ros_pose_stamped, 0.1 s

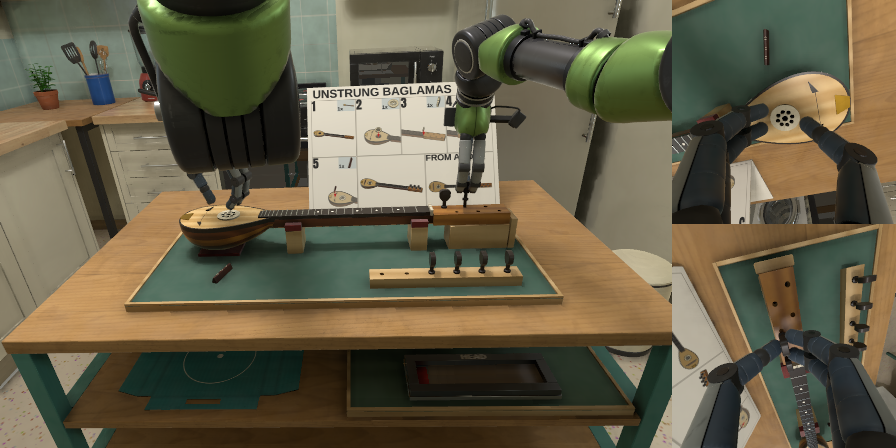R 628 -30 1009, -10 2 -99, -99 11 10, 3, tips 0 -10 144, 12 10 146, -12 11 146. L 599 411 1005, 0 0 -100, 35 94 0, 34, tips 0 26 145, 12 -25 146, -12 -25 147. Base. Camera -102 162 1289, 90 6 -44, 4 -100 -5
right_pose: {position: {x: 0.6280, y: -0.0300, z: 1.0087}, orientation: {x: 0.668, y: -0.743, z: -0.042, w: 0.031}}
right_gripper: {position: 0.0033}
right_thumb: {thumb_x: 0.0000, thumb_y: -0.0100, thumb_z: 0.1443}
right_index: {index_x: 0.0115, index_y: 0.0100, index_z: 0.1458}
right_middle: {middle_x: -0.0115, middle_y: 0.0107, middle_z: 0.1461}
left_pose: {position: {x: 0.5986, y: 0.4105, z: 1.0051}, orientation: {x: -0.180, y: -0.984, z: 0.001, w: 0.001}}
left_gripper: {position: 0.0340}
left_thumb: {thumb_x: 0.0000, thumb_y: 0.0261, thumb_z: 0.1454}
left_index: {index_x: 0.0115, index_y: -0.0250, index_z: 0.1464}
left_middle: {middle_x: -0.0115, middle_y: -0.0249, middle_z: 0.1466}
base: {forward: 0.0000, left: 0.0000, turn_left: 0.000}

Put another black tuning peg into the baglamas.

right_pose: {position: {x: 0.6282, y: -0.0293, z: 1.0048}, orientation: {x: 0.668, y: -0.743, z: -0.042, w: 0.030}}
right_gripper: {position: 0.0000}
right_thumb: {thumb_x: 0.0000, thumb_y: -0.0049, thumb_z: 0.1420}
right_index: {index_x: 0.0115, index_y: 0.0055, index_z: 0.1442}
right_middle: {middle_x: -0.0115, middle_y: 0.0037, middle_z: 0.1431}
left_pose: {position: {x: 0.5986, y: 0.4106, z: 1.0049}, orientation: {x: -0.180, y: -0.984, z: 0.000, w: 0.001}}
left_gripper: {position: 0.0338}
left_thumb: {thumb_x: 0.0000, thumb_y: 0.0262, thumb_z: 0.1454}
left_index: {index_x: 0.0115, index_y: -0.0251, index_z: 0.1464}
left_middle: {middle_x: -0.0115, middle_y: -0.0251, middle_z: 0.1465}
base: {forward: 0.0001, left: 0.0001, turn_left: 0.000}
